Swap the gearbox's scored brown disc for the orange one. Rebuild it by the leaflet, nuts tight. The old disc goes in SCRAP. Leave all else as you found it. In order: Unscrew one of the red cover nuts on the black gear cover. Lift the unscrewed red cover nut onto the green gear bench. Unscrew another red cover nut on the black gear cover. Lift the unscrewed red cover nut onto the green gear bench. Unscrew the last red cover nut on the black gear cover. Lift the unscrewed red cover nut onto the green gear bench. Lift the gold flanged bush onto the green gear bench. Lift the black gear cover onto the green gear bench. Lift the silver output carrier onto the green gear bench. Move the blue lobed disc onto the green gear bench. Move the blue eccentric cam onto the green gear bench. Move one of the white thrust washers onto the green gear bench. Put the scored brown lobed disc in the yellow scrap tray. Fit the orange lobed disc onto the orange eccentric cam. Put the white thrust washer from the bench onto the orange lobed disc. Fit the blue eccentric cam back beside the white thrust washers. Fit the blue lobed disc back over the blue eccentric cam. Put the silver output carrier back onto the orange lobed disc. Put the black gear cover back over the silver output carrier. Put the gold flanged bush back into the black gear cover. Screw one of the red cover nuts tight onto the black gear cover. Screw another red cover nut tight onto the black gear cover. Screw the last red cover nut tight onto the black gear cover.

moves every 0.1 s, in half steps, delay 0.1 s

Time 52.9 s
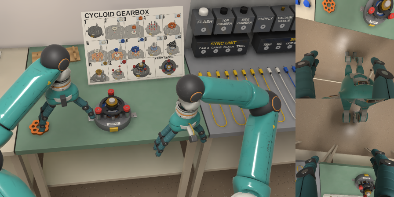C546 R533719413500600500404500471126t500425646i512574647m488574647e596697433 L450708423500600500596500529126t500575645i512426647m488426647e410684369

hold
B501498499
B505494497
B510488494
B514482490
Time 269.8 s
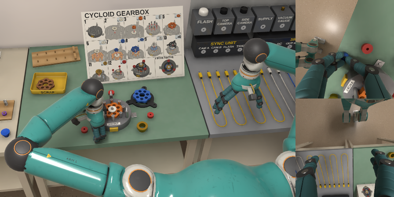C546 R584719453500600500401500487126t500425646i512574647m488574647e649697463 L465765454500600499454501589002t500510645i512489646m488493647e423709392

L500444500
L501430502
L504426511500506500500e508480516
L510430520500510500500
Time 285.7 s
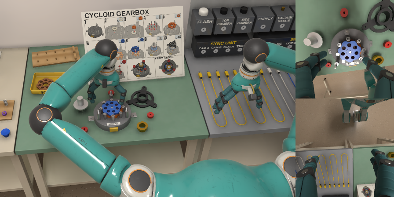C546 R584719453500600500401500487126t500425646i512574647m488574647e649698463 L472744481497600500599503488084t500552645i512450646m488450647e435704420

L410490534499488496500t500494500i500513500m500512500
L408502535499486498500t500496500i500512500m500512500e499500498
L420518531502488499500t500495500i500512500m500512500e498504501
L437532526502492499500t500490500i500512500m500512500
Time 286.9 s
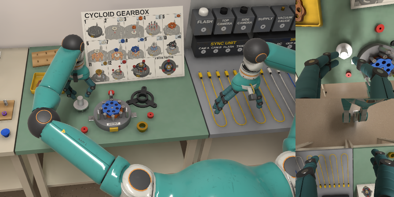C546 R584719453500600500401500487126t500425646i512574647m488574647e649697463 L446750492500600500600500501031t500526645i512478646m488478646e433707419

Lt500493498i500506499m500506499
Lt500504502i500496501m500496501
Li500496501m500496501
hold
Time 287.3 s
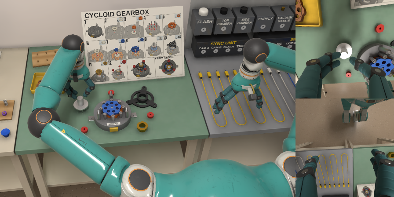C546 R584719453500600500401500487126t500425646i512574647m488574647e649697463 L446750492500600500600500500020t500520644i512482645m488482645e433707419

L500502500
L498516501
L498532501
L498536501
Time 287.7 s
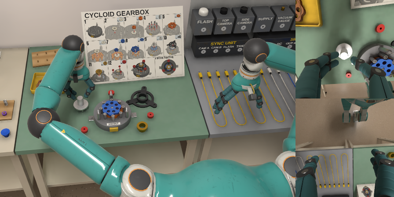C546 R584719453500600500401500487126t500425646i512574647m488574647e649697463 L446752492500600500600500501028t500523645i512478646m488478646e433708419

L498534501
L500524500
L500516500
hold
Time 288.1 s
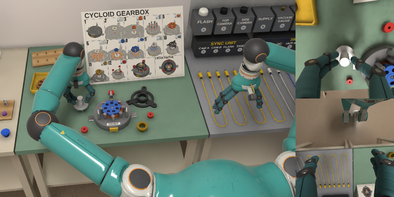C546 R584719453500600500401500487126t500425646i512574647m488574647e649697463 L446759492500600500600500501028t500523645i512478646m488478646e432710419

hold
hold
Lt500492500i500508500m500508500
Lt500498500i500501500m500501500
Lt500491497i500506498m500507498
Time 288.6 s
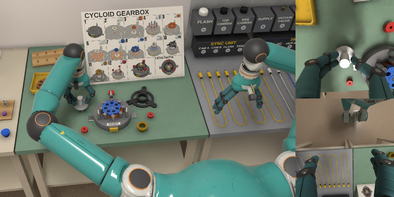C546 R584719453500600500401500487126t500425646i512574647m488574647e649697463 L446759492500600500600500501027t500522645i512478646m488478647e432710419

Lt500501500i500505500m500505500
Lt500501500i500504500m500504500
Li500498501m500503501
Lm500504500
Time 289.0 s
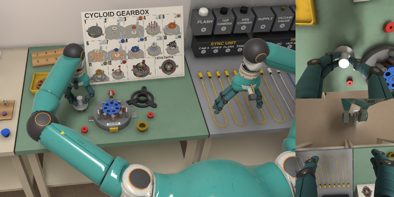C546 R584719453500600500401500487126t500425646i512574647m488574647e649697463 L446759492500600500600500501018t500519645i512483646m488484646e432710419

Lt500492498i500506498m500505498
Lt500485495i500513496m500510496
Lt500488496i500511497m500507497
Lt500492497i500507498
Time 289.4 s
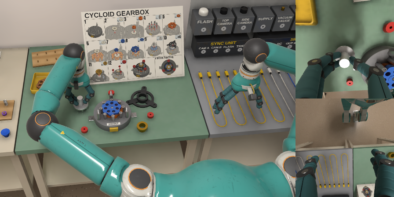C546 R584719453500600500401500487126t500425646i512574647m488574647e649697463 L446759492500600500600500501015t500518645i512484646m488487646e432710419

L500490500t500489495i500509497m500508496
L500472500t500488495i500510496m500509496
L502448499t500486495i500511496m500510496
L502430499t500487495
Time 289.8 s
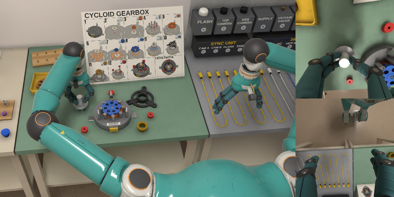C546 R584719453500600500401500487126t500425646i512574647m488574647e649697463 L446757492500600500600500501014t500517645i512484646m488487646e432710419

L507422497t500485494i500513496m500512496
L519424495t500483493i500515495m500513495e516468509
L536434488t500481491i500516494m500515494
L555448481498498501500
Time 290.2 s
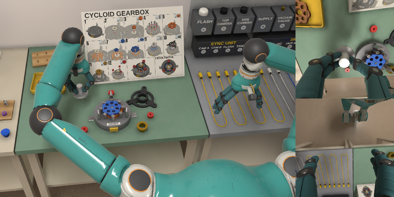C546 R584719453500600500401500487126t500425646i512574647m488574647e649697463 L449739491500600500600500501013t500517645i512485646m488487646e435703421

L571468477m500514494
L580484474500498500500
L582496473
L582502473
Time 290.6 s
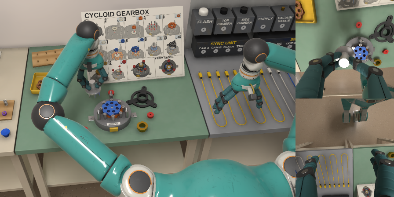C546 R584719453500600500401500487126t500425646i512574647m488574647e649697463 L462733486500600500600500502013t500516644i512485646m488488646e436701421

L569518478
L542540486
L517548494
L504542499e493506494
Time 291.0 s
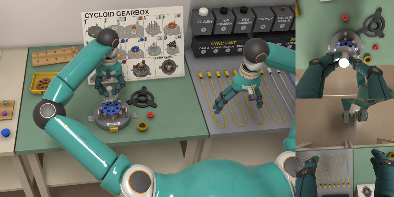C546 R584719453500600500401500487126t500425646i512574647m488574647e649697463 L477737481500600500600500502013t500516644i512485646m488488646e437702422

L502526499
hold
L498502501
Li500517493
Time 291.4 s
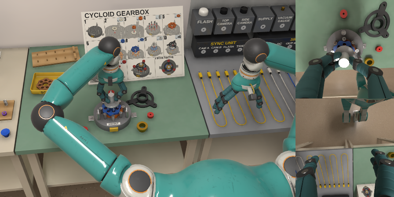C546 R584719453500600500401500487126t500425646i512574647m488574647e649697463 L477743481500600500600500502013t500516644i512485646m488488646e436703421

hold
hold
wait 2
L503500501501486504500
L503502501502476506500
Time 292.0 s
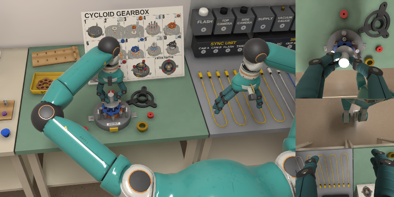C546 R584719453500600500401500487126t500425646i512574647m488574647e649697463 L477744481500600500600500502013t500516644i512485646m488488646e436703421

L503504501501484504500
L500504500
L500506500
L500506500
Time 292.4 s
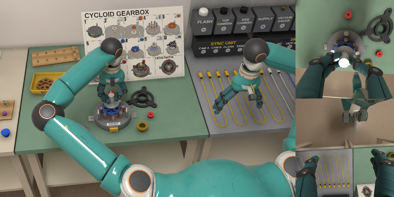C546 R584719453500600500401500487126t500425646i512574647m488574647e649697463 L477744481497600500599503513013t500516644i512485646m488488646e436703422

L500506500
L500506500
hold
hold
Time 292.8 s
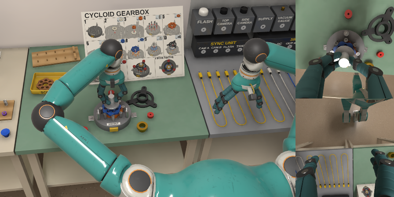C546 R584719453500600500401500487126t500425646i512574647m488574647e649697463 L477746481497600500599503513013t500516644i512485646m488488646e436703422

Lt500482492i500517492m500513495
hold
L500500500500502500500
L502502499500510500500
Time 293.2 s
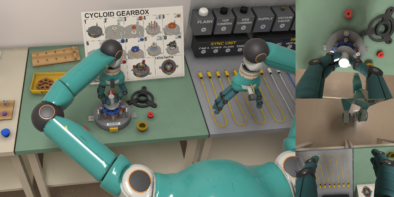C546 R584719453500600500401500487126t500425646i512574647m488574647e649697463 L477746481497600500599503513013t500516644i512485646m488488646e436703422

L504504499500516500500
L503504501
L501504502t500485493i500517494m500509496
L502504499i500518493
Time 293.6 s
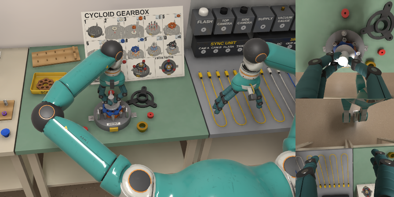C546 R584719453500600500401500487126t500425646i512574647m488574647e649697463 L478747481497600501600503506005t500512643i512485646m488494644e436704422

L502504499
L500506500t500485493i500520492
L500506500500502500500
L500506500
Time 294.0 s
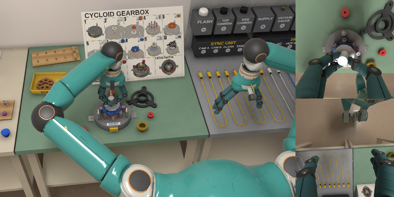C546 R584719453500600500401500487126t500425646i512574647m488574647e649697463 L478748481497600500600503506006t500512643i512483647m488494644e436704422

L501506502
hold
L500500500
Li500521491m500507497
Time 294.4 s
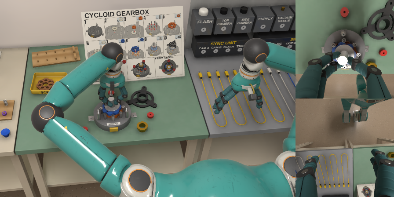C546 R584719453500600500401500487126t500425646i512574647m488574647e649697463 L478749481497600500600503505008t500513644i512482647m488494644e436705422

hold
hold
Lt500487494i500520493m500505498
hold
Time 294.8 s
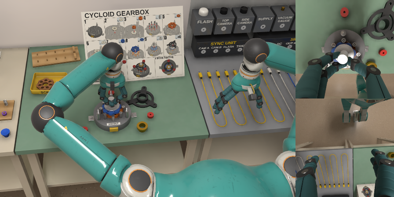C546 R584719453500600500401500487126t500425646i512574647m488574647e649697463 L478749481497600501600503505002t500509642i512482647m488499642e435704422

Li500521492
hold
hold
hold
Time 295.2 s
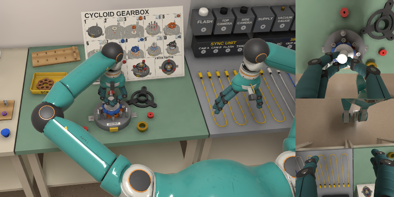C546 R584719453500600500401500487126t500425646i512574647m488574647e649697463 L478749481497600501600503505000t500508642i512482648m488501641e436704422

Lt500487494i500523492m500503499
hold
hold
L502506495507498506500t500488494i500524491m500502499
L505506490513498512500t500489495i500523491m500501499
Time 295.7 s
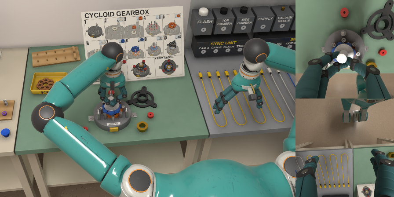C546 R584719453500600500401500487126t500425646i512574647m488574647e649697463 L478749481497600501600503505001t500508642i512480649m488501642e436704422

L503504492510500509500t500491497i500520493m500499501
L501506497t500495499i500520493m500497502
Lt500499500i500514495m500496502
Lt500504502i500509497m500495502
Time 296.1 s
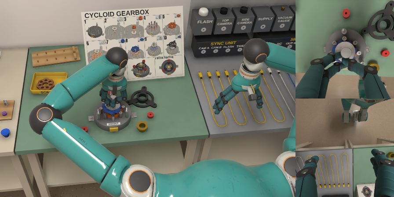C546 R584719453500600500401500487126t500425646i512574647m488574647e649697463 L478749479491599507599509506000t500501640i512488646m488502642e435704420

Lt500506503i500506498m500494502
Lt500507504i500505499m500494503
L504504505t500508504i500504499m500494503
Lt500509504m500493503
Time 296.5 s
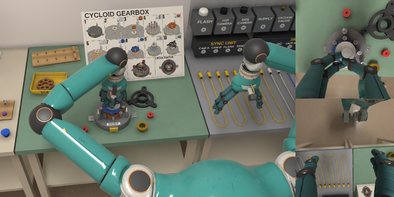C546 R584719453500600500401500487126t500425646i512574647m488574647e649697463 L478749479491599507599509506000t500502640i512488646m488499643e435704420

Lt500509504i500504499
L504504505500500500500t500511505i500502500m500491503
L504502505t500516504i500494500m500485503
Lt500518502i500487500m500481502
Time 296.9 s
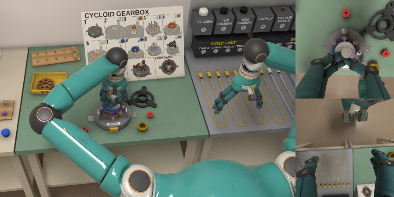C546 R584719453500600500401500487126t500425646i512574647m488574647e649697463 L478749480491599507599509507001t500509643i512488647m488494645e435704420

L501498502t500517501i500486500m500481501
Li500488499m500487500
L500496500i500494500
L500488500497500497500i500498500
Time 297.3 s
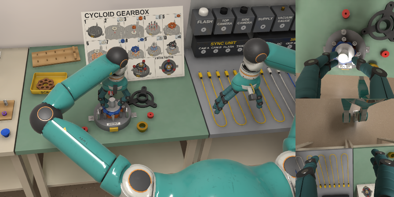C546 R584719453500600500401500488126t500425646i512574647m488574647e649697463 L479749480491599507599509506036t500527646i512474647m488475647e435704420

L500474500493500492500
L500468500491502488500
L498470501491502488500
L499480503495500491500
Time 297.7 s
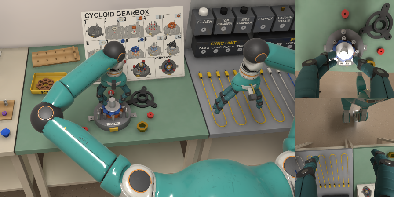C546 R584719453500600500401500487126t500425646i512574647m488574647e649697463 L479744480496600503600504506040t500529646i512472647m488473647e435703421

L500492500
L500498500499500498500
L500500500
hold
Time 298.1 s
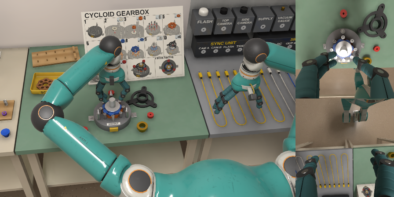C546 R584719453500600500401500487126t500425646i512574647m488574647e649697463 L479741480500600500600500505040t500529646i512472647m488472647e436703421

hold
hold
L518492519498496501500t500505500i500495500m500495500
L541482540498490501500t500508500i500492500m500492500e539482545
L561486558501482502500
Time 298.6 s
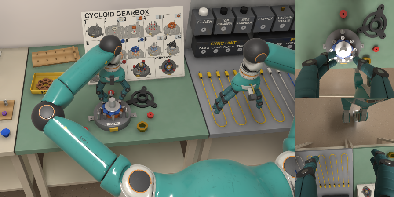C546 R584719453500600500401500487126t500425646i512574647m488574647e649697463 L480741481501600500600499507041t500530646i512471647m488472647e437702423

L571494567503476501500
L574502570500474500500
L573510568500474500500
L564532561502474499500
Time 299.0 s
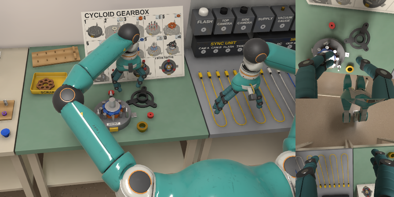C546 R584719453500600500401500487126t500425646i512574647m488574647e649697463 L495739495500600499597500523055t500537646i512464647m488465646e451700438

L552554551502478499500
L531572531502486499500
L514580514502492499500e500528511
L504568505
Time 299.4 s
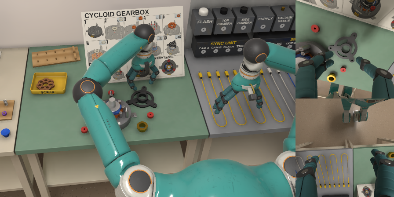C546 R584719453500600500401500487126t500425646i512574647m488574647e649697463 L506750506500600499592500538055t500537646i512464647m488465646e462704447

L501546502
L500524500
hold
hold
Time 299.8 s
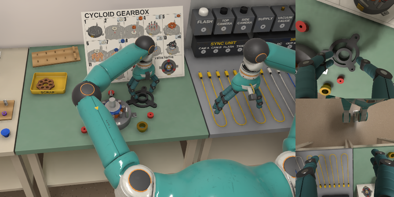C546 R584719453500600500401500487126t500425646i512574647m488574647e649697463 L507761507500600500592500540055t500537646i512464647m488465646e461708448

hold
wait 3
L499514498
L499526498499500503500
L499526498
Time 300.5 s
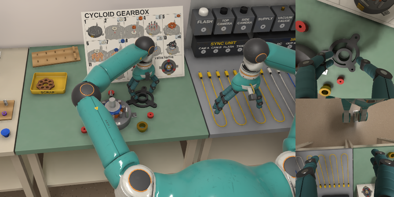C546 R584719453500600500401500487126t500425646i512574647m488574647e649697463 L507762507501600500592499540055t500537646i512464647m488465646e460708448

L500516500
hold
hold
hold
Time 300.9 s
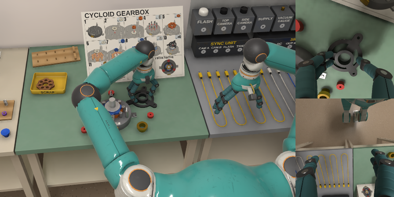C546 R584719453500600500401500487126t500425646i512574647m488574647e649697463 L506766507499600499592501540055t500537646i512464647m488465646e460710448

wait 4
Lt500495500i500505500m500505500
hold
Lt500495500i500505500
L500502500t500495500i500505500m500505500
Lt500495500i500506500m500505500
Lt500495500m500505500
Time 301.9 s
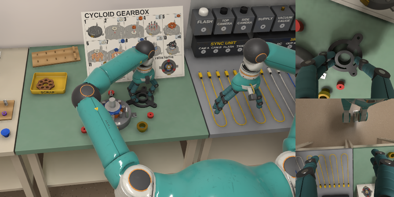C546 R584719453500600500401500487126t500425646i512574647m488574647e649697463 L506766507499600500592501540046t500532646i512469647m488470647e460710448

Lt500500499i500506500m500501500
L500488500t500495498i500504499m500503499
L500464500t500484495i500511497m500511497
L500438500t500474492i500517495m500518495
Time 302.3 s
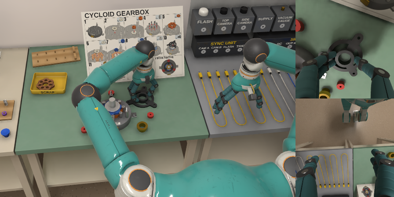C546 R584719453500600500401500487126t500425646i512574647m488574647e649698463 L506765507499600499592501540042t500532646i512472647m488472647e460710448

L502422499t500472490i500520493m500520494
L502416499m500521494
L499416496
L484428485500496500500t500474491i500520494e498464484
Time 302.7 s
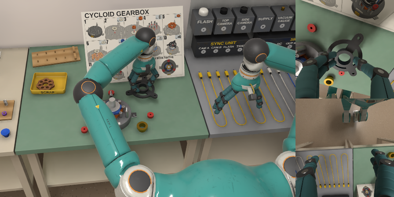C546 R584719453500600500401500487126t500425646i512574647m488574647e649697463 L506749507499600500592501540039t500528645i512473647m488472646e463703448

L461446466500490500500e468472467
L443466451500486500500e444486455
L431486443500482500500e432496447
L430498441499480498500e430502441
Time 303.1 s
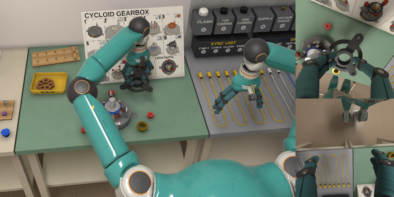C546 R584719453500600500401500487126t500425646i512574647m488574647e649697463 L497737498499600500588501547039t500529645i512473647m488472646e453698438

L432502440499478498500e436504439
L435504443500482500500e443506440
L440512448498486501500e451510444
L455520461498492501500
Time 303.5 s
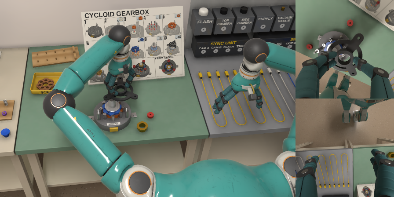C546 R584719453500600500401500487126t500425646i512574647m488574647e649697463 L484737487500600500581500558039t500529645i512473647m488472646e442699428

L480528482
L497524497
L500512500
L500502500
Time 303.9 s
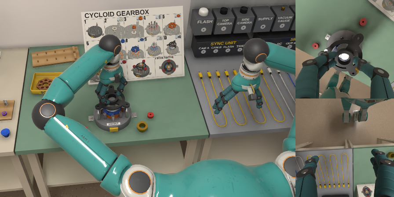C546 R584719453500600500401500487126t500425646i512574647m488574647e649697463 L478743482500600500579500561039t500529645i512473647m488472646e437701422

hold
hold
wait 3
L500502500496496501500
L501504502494494500500
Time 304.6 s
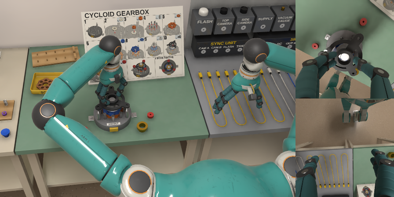C546 R584719453500600500401500487126t500425646i512574647m488574647e649697463 L478743482500600500579500561039t500529645i512473647m488472646e437701422

L501506502
L498506501498500501500
L497506499
L500506500
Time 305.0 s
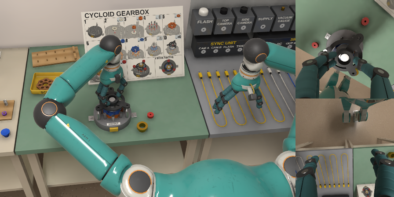C546 R584719453500600500401500487126t500425646i512574647m488574647e649697463 L478744482499600496578503563039t500529645i512473647m488472646e437702423

L500506500
L500506500
hold
hold
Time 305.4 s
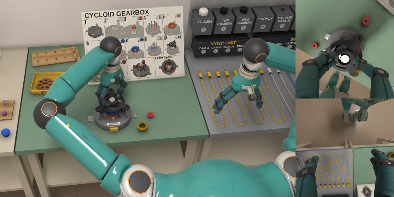C546 R584719453500600500401500487126t500425646i512574647m488574647e649697463 L478746482499600496578503563039t500528645i512473647m488472646e437702423

hold
L500506500
L500512500
L500516500
L500514500
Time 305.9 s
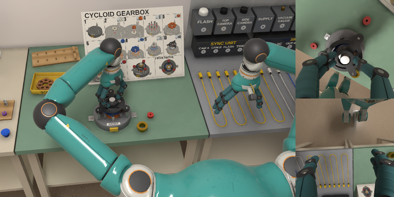C546 R584719453500600500401500487126t500425646i512574647m488574647e649697463 L478747482499600496578503563039t500528645i512473647m488472646e437703423

L500510500
L502508499
hold
L500500500
